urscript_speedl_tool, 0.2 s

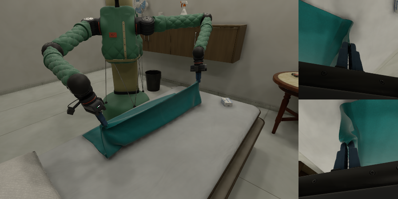R -218 427 638, 32 94 9, -71 18 68, 5. L 365 432 1188, 4 97 -25, 78 -19 -60, 4. Camera 614, -1 44 90, 100 2 0

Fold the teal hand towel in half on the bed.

speedl(in_tool([-0.008, 0.100, 0.020, 0.06, -0.14, -0.50]), a=5) # right
rq_move(255) # right
speedl(in_tool([0.019, -0.106, 0.019, -0.18, -0.02, -0.01]), a=5) # left
rq_move(255) # left
